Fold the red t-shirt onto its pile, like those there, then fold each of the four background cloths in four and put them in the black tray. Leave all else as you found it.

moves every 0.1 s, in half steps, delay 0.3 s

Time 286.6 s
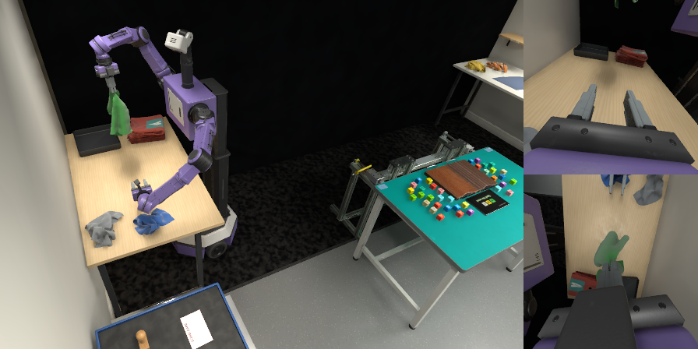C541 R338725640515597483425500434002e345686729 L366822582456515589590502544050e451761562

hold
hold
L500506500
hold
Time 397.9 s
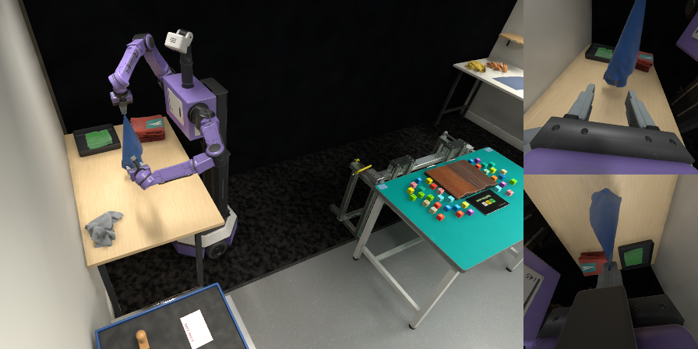C541 R343755643485595528411499455002e358686709 L367792578450533580585503553056e471752565

hold
hold
hold
hold
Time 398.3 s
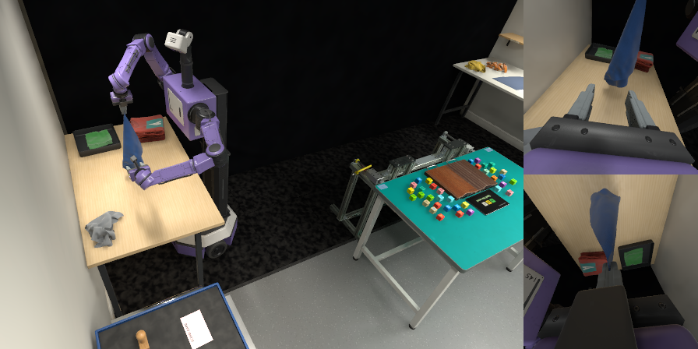C541 R343755643485595528411499455002e358686709 L367792578450533580585503553056e471752565

hold
hold
hold
hold
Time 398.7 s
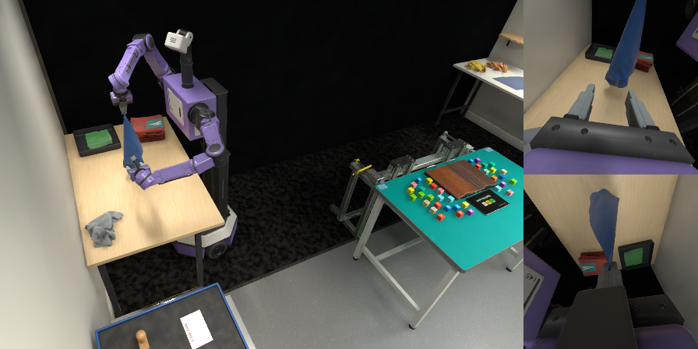C541 R343755643485595528411499455002e358686709 L367792578450533580585503553056e471752565

hold
hold
hold
hold
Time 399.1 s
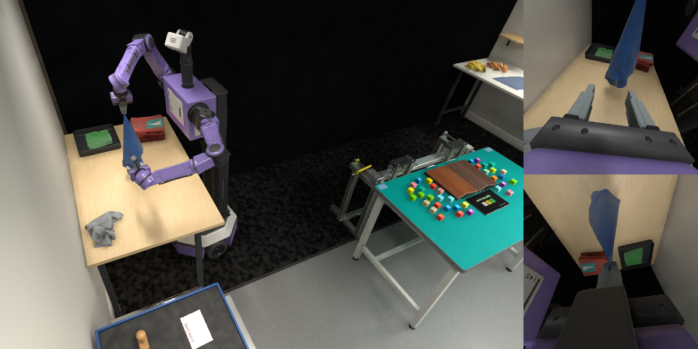C541 R343755643485595528411499455002e358686709 L367792578450533580585503553056e471752565

hold
hold
hold
R500506500500504498500 L500508502
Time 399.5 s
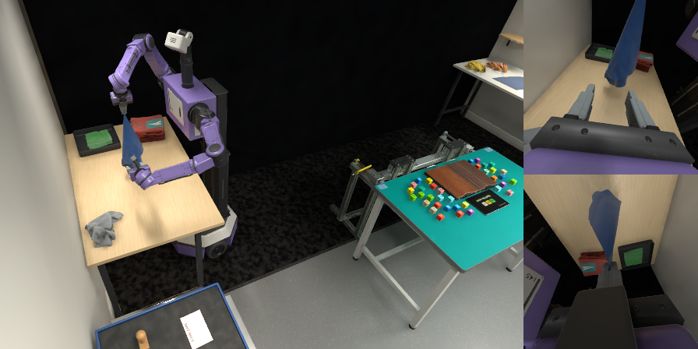C541 R343755643485595528411499455002e358686709 L367792578450533580585503553056e471752565

R500506500500510498500 L500510506500498500500
R500506500500518498500 L502512510502496500500
R502506500498524498500 L503512512502494500500
R502506500498530498500 L503514514500494500500
R502506500500536498500 L503514516500492500500
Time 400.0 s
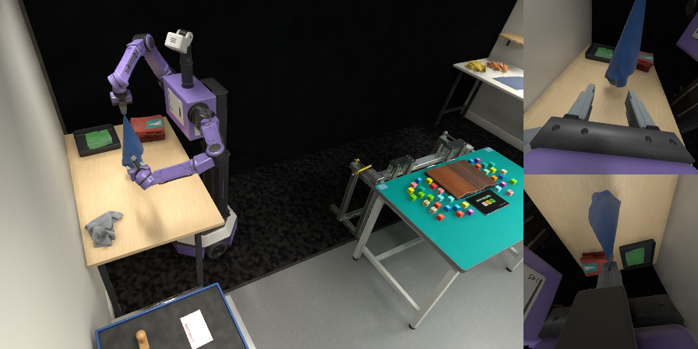C541 R343755643488595528408500460002e358686708 L367793579449533579585503553056e472752565

R502506498500538496500 L501516518500492500500
R502506498500538496500e490506492 L501516518502492500500
R502506498500538496500e478508497 L503516518500492500500
R502506500502538498500 L503514518500492500500
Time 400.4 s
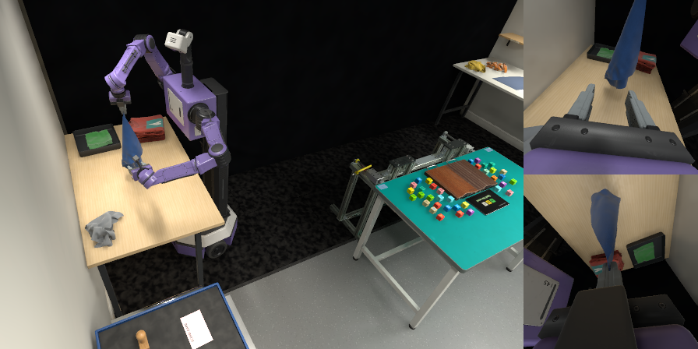C541 R344755643495595530402501479002e360687706 L368794581445533577582502557056e475753566

R502506500502538498500 L503514520500492500500
R504506500502536500500 L503514518500492500500
R504504500502536500500 L503516518500492500500
R504504498502536500500 L503516518500492500500
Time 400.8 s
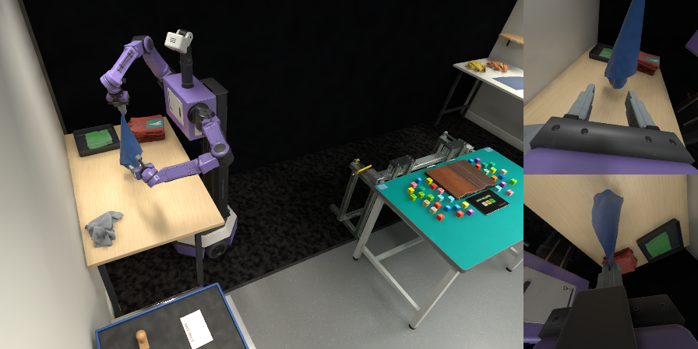C541 R344755642503595531400503502002e357688705 L368796585442532575579502561056e478753567

R502504500502536500500 L503516518502492500500
R502506500502536500500 L501514518502492500500
R502506500500536502500e490500503 L501514518502492502500
R504506498500534502500e482502509 L501514518500492502500
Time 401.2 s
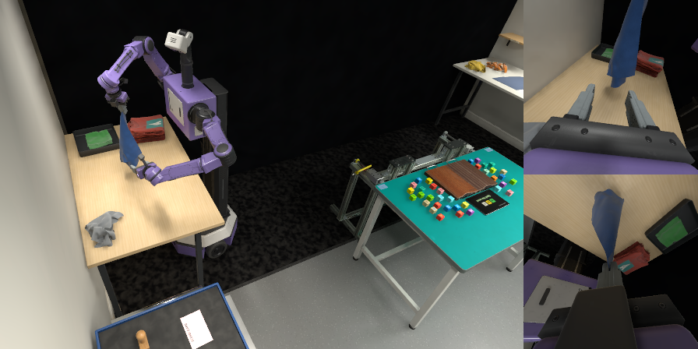C541 R345755641510595530403503524002e359688704 L369798588438532572576502565056e481753569

R504506500500534504500 L501514518500494500500
R504506500500534504500 L501514518500494500500
R502506500500536506500 L501514518500494500500
R504506498500534504500 L501514518500492500500
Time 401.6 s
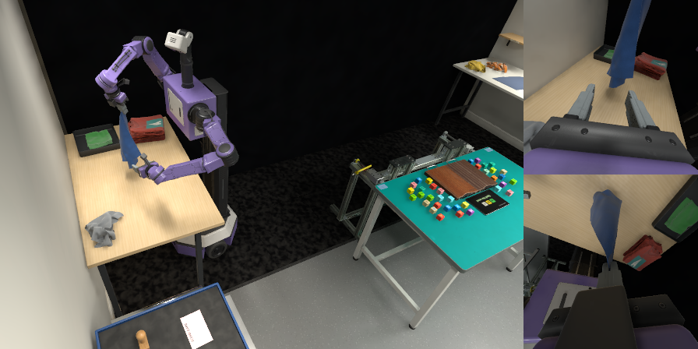C541 R346755641515595528410501544002e357688705 L369799591435531569573502568056e483754570

R504506498500534506500 L501514518500492500500
R502506498500534504500e498496510 L501512518500492500500
R502506500500534504500e487498513 L501512520500492500500
R502506500500534504500 L501512520502492500500
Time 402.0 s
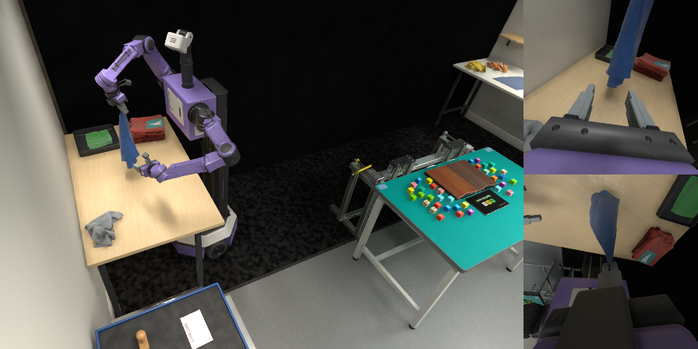C541 R346755640518595524422499562002e359687706 L369800594432531566570502571056e485754571

R504504500498534504500 L499512520502494502500
R504504498498534502500 L501512520500494502500
R504506498498534502500 L501514518500494500500
R504506498498534502500 L501514518500492500500
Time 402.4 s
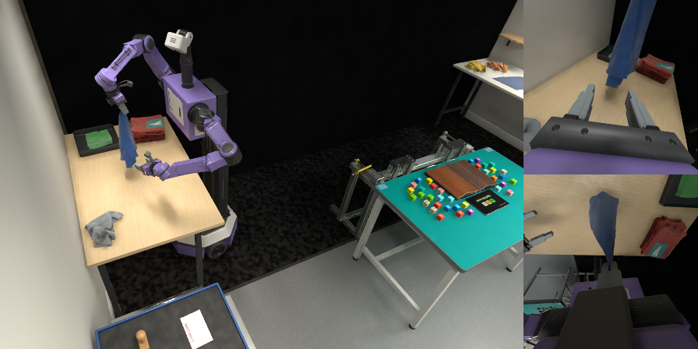C541 R346755639520596520436497577002e358686708 L369802598429531563567502575056e486754572

R502506498498534502500 L499514518500492500500
R502506500498534500500e493496516 L499512518500492500500
R502504500498534498500e483498519 L499512518500494500500
R502504500498536498500 L499512518500494500500
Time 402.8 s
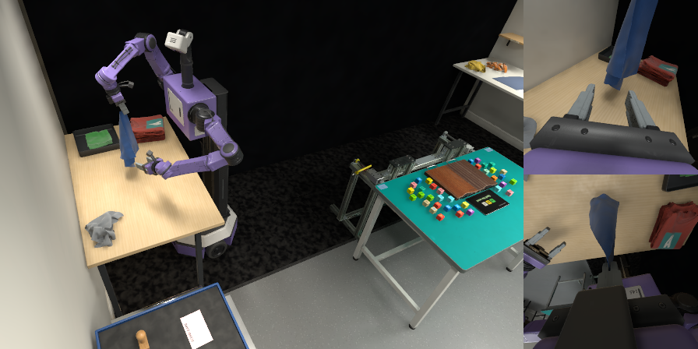C541 R347755639522596515454497589002e361685710 L370803601426530560563502577056e488754573

R502506500500536498500e485498519 L499512520500494500500
R504506498500534498500e481498521 L499512520500494500500
R504506498498534496500 L499512520500494502500
R504506498498534496500e485498521 L497514518500494502500
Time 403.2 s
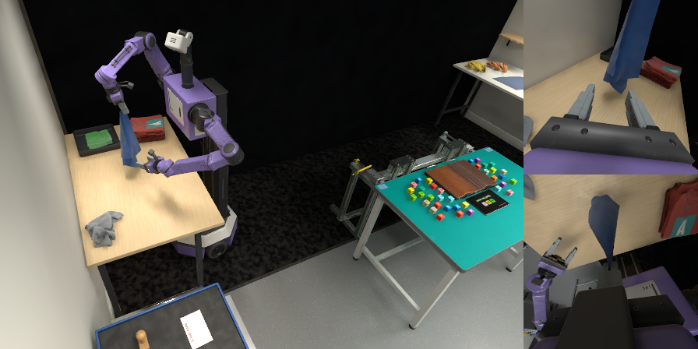C541 R347755638526596509474498596002e359685713 L370804604424531557560502580056e488755573

R502506500498532496500e481500521 L497514516500494500500
R502506500500528496500 L499512514500494500500
R502506500500522496500e487500515 L499510512
R502506500500518496500 L500510510500496500500
